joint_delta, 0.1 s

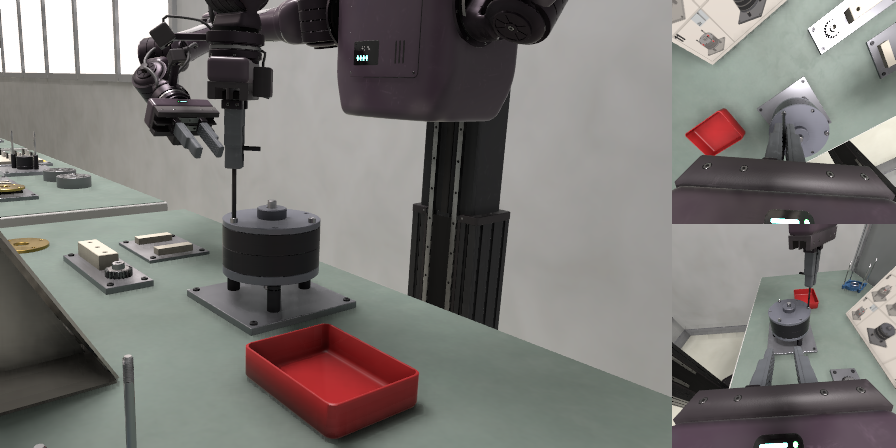R joints 79 83 -97 122 -33 37 49, 385 -137 192, 0 88 -47, 100 0 0, 28. L joints 129 18 -127 106 -58 28 -46, 462 75 203, 1 0 -100, -64 -76 -1, 5. Torso joints 779. Base. Camera 855 725 293, -64 -74 -22, -76 65 4

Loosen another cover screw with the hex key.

R500500500500500500500500 L496508504503497495527495 B500500500
